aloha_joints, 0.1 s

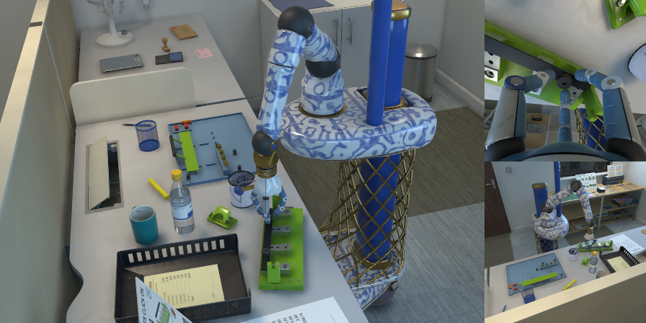R joints -56 46 -9 115 18 21 144, 334 303 70, 0 -1 -100, -35 -93 1, 37, tips 0 -27 146, 23 13 146, -22 13 146. Torso joints 593. Base. Camera 635 1588 1106, -15 -83 -54, -97 22 -6
[-0.970, 0.801, -0.158, 2.001, 0.307, 0.370, 2.506, 0.26, 0.000, -0.027, 0.146, 0.023, 0.013, 0.146, -0.022, 0.013, 0.146, 0.593, 0.000, 0.000, 0.000]

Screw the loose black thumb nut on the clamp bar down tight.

[-0.883, 0.795, -0.059, 2.000, 0.124, 0.356, 2.171, 0.26, 0.000, -0.027, 0.146, 0.023, 0.013, 0.146, -0.023, 0.013, 0.146, 0.593, 0.000, 0.000, 0.000]
